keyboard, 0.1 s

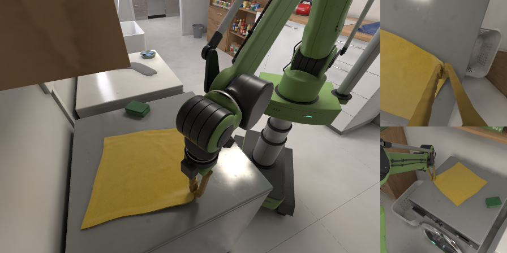R 13 452 223, -4 100 4, 72 6 -69, 3. Camera 496, -1 69 72, 100 1 0

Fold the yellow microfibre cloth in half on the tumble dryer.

> r17 w10 q2 x3
